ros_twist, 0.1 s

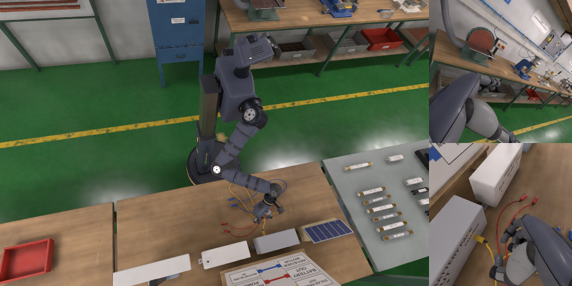R 64 -674 90, 30 -46 -84, -95 -9 -29, 12, tips 17 28 106, 17 66 108, 6 43 74, -10 40 65, -22 39 59. L 476 449 362, 96 -6 -29, -8 -99 -8, 96, tips 15 12 123, 21 -106 124, 4 -106 125, -13 -107 122, -28 -104 102. Base. Camera -349 -774 1310, 19 45 -87, 97 -24 8

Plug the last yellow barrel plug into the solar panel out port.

right_twist: {linear: {x: 0.117, y: 0.056, z: -0.015}, angular: {x: -0.06, y: 0.21, z: 0.68}}
right_gripper: {position: 0.012}
right_thumb: {thumb_x: 0.000, thumb_y: 0.000, thumb_z: 0.000}
right_index: {index_x: 0.000, index_y: 0.000, index_z: 0.000}
right_middle: {middle_x: 0.000, middle_y: 0.000, middle_z: 0.000}
right_ring: {ring_x: 0.000, ring_y: 0.000, ring_z: 0.000}
right_little: {little_x: 0.000, little_y: 0.000, little_z: 0.000}
left_twist: {linear: {x: 0.000, y: 0.000, z: 0.000}, angular: {x: 0.00, y: 0.00, z: 0.00}}
left_gripper: {position: 0.096}
left_thumb: {thumb_x: 0.000, thumb_y: 0.000, thumb_z: 0.000}
left_index: {index_x: 0.000, index_y: 0.000, index_z: 0.000}
left_middle: {middle_x: 0.000, middle_y: 0.000, middle_z: 0.000}
left_ring: {ring_x: 0.000, ring_y: 0.000, ring_z: 0.000}
left_little: {little_x: 0.000, little_y: 0.000, little_z: 0.000}
cmd_vel: {linear: {x: 0.000, y: 0.000}, angular: {z: 0.00}}
